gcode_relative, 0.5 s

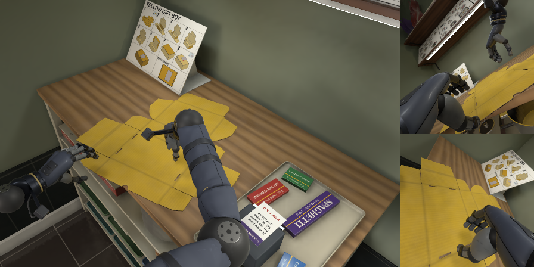R 672 -87 971, 1 2 -100, 71 70 3, 38, tips 15 21 124, 21 74 126, 4 74 125, -12 75 122, -27 78 109. L 516 119 944, 73 -19 -66, -65 14 -75, 61, tips 15 -11 125, 21 -86 126, 4 -88 125, -12 -88 122, -28 -90 109. Base. Camera 76 -450 1653, 68 31 -66, 44 -90 3

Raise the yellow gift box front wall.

T1 G91 G1 X26.5 Y15.7 Z-25.4 A0.0 B-0.2 C4.3 S22.8
T1 M100 (thumb) 0.1 7.7 0.1
T1 M100 (index) 0.0 -5.1 0.0
T1 M100 (middle) 0.0 -7.4 0.0
T1 M100 (ring) 0.0 -7.1 0.0
T1 M100 (little) -0.2 -8.8 0.1
T2 G91 G1 X12.9 Y-8.4 Z-31.5 A-2.1 B-11.2 C-1.1 S63.2
T2 M100 (thumb) -0.1 -2.3 0.1
T2 M100 (index) 0.0 -0.3 0.0
T2 M100 (middle) 0.0 1.0 0.0
